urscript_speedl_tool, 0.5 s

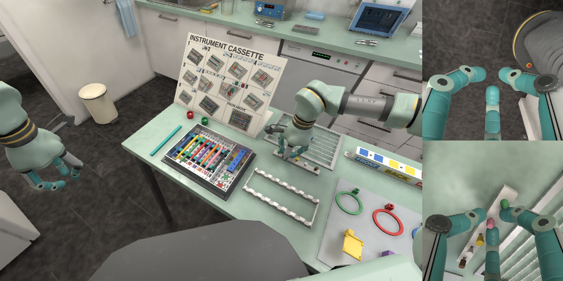R 267 543 411, 0 100 -1, 56 1 83, 20, tips 0 -17 146, 16 9 147, -15 9 147. L -362 423 249, 0 100 0, 99 0 15, 20, tips 0 18 146, 16 -9 147, -15 -9 147. Base. Head -11 49. Camera 567, 0 75 66, 100 0 0

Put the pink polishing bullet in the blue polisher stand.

speedl(in_tool([-0.003, -0.005, 0.000, 0.00, 0.00, 0.00]), a=5) # right
rq_move(219) # right
set_thumb([0.000, 0.000, 0.000]) # right
set_index([0.000, 0.000, 0.000]) # right
set_middle([0.000, 0.000, 0.000]) # right
speedl(in_tool([0.000, 0.000, 0.000, 0.00, 0.00, 0.00]), a=5) # left
rq_move(218) # left
set_thumb([0.000, 0.000, 0.000]) # left
set_index([0.000, 0.000, 0.000]) # left
set_middle([0.000, 0.000, 0.000]) # left
set_base([0.000, 0.000, 0.000])
set_head([0.00, 0.00])
